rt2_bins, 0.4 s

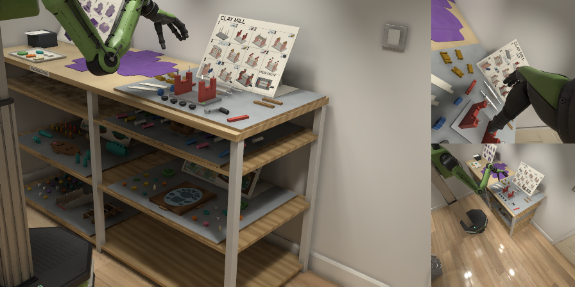R 540 -299 222, 15 -39 -91, 99 4 14, 96, tips 15 -11 123, 21 104 125, 4 105 126, -12 105 122. Base. Camera -1046 -1622 652, 76 53 -38, 58 -81 3

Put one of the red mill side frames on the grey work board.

0 136 98 83 135 151 102 0 128 128 128 128 128 128 128 128 128 128 128 128 128 128 128
